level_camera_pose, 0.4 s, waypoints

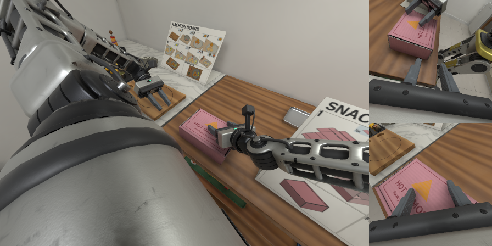R 138 369 303, -20 54 81, 97 -1 25, 70. L -85 333 386, 62 50 -61, -64 -14 -76, 40. Base. Head 56 49. Camera 1287, 0 76 65, 100 0 0
R535592326480554581597499525070 L479583347562550439436486424040 B500500500 E500500

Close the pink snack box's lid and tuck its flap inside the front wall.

R534592325479557580597499526070 L478583347562550439436486424048
